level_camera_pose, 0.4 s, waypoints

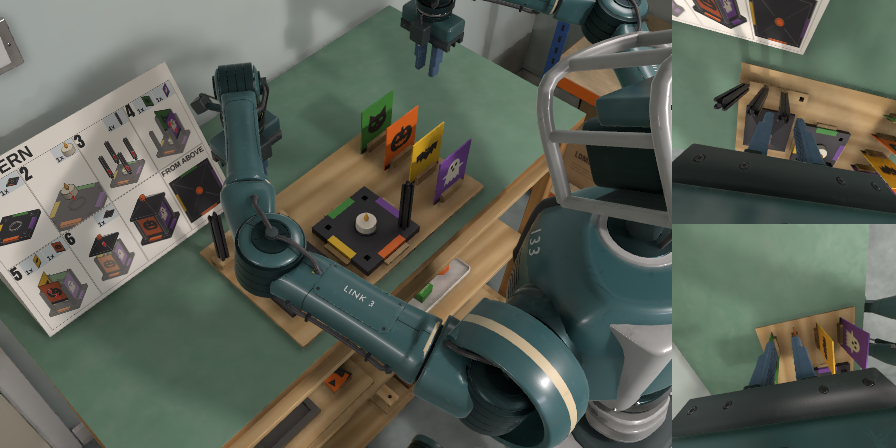R 167 859 1051, 0 100 0, 71 0 -70, 22. L -151 886 789, 0 100 0, 70 0 71, 30. Base. Camera 1050, -1 79 61, 100 1 0
R542715513500600500571500430022 L462722447500600500570500571030 B500500500

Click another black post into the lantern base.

L462732447500600500571500571000
